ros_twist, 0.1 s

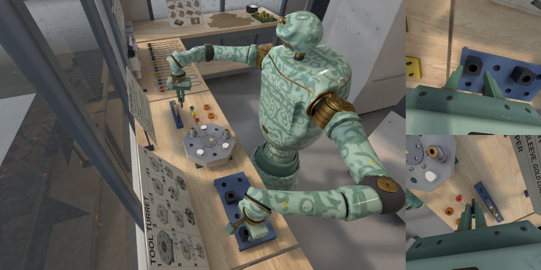R 556 -219 1001, 1 -1 -100, 94 -35 1, 9. L 478 447 902, 0 0 -100, -1 -100 0, 48. Base. Camera 674 628 1621, -18 -66 -73, -96 29 -3

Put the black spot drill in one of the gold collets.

right_twist: {linear: {x: -0.028, y: 0.234, z: 0.022}, angular: {x: 0.00, y: 0.00, z: 0.00}}
right_gripper: {position: 0.000}
left_twist: {linear: {x: 0.000, y: 0.000, z: 0.000}, angular: {x: 0.00, y: 0.00, z: 0.00}}
left_gripper: {position: 0.048}
cmd_vel: {linear: {x: 0.000, y: 0.000}, angular: {z: 0.00}}
